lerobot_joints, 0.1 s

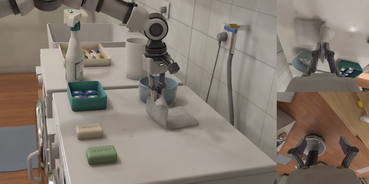R joints 117 0 68 0 -49 0, 679 -247 10, 0 0 -100, 0 -100 0, 96. L joints 129 49 52 -34 -63 -64, 555 717 96, 7 10 -99, -57 -81 -12, 10. Torso joints 608. Camera 948 -196 502, -42 83 -37, 88 47 6
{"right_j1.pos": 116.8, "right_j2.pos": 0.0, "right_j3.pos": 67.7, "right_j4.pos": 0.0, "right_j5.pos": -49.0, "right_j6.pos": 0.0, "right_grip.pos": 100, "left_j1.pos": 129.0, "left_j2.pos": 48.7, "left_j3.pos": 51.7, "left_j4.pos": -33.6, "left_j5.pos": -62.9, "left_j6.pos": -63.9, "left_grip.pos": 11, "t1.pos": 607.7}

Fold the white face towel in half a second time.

{"right_j1.pos": 116.9, "right_j2.pos": 0.0, "right_j3.pos": 67.8, "right_j4.pos": 0.0, "right_j5.pos": -49.0, "right_j6.pos": 0.0, "right_grip.pos": 100, "left_j1.pos": 121.1, "left_j2.pos": 47.3, "left_j3.pos": 42.2, "left_j4.pos": -28.2, "left_j5.pos": -59.7, "left_j6.pos": -68.4, "left_grip.pos": 6, "t1.pos": 607.6}
